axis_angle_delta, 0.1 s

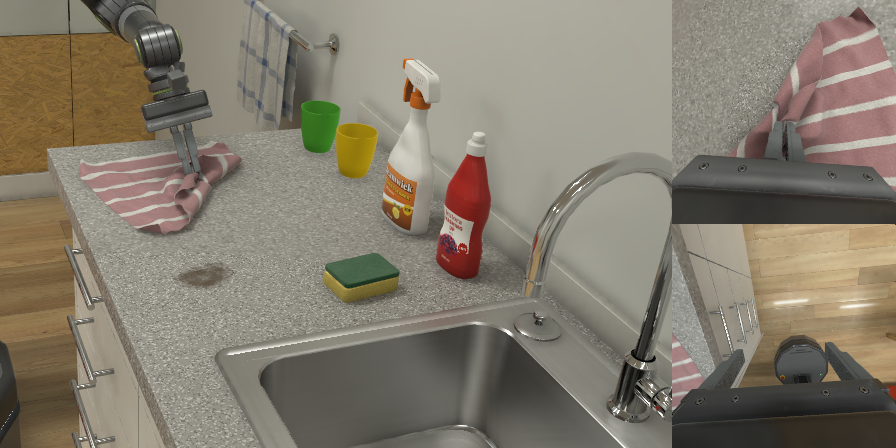R 612 114 1051, 0 0 -100, 0 -100 0, 110. L 500 521 944, 43 17 -89, -9 -97 -23, 4. Camera 1968 67 1643, -79 40 -46, 41 91 9

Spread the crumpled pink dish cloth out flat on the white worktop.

right position: 0.0 0.0 0.0; rotation: -0.81 0.30 0.51 0.1
left position: -0.7 -0.7 -0.2; rotation: -0.97 0.24 0.00 3.3; gripper: 2.2
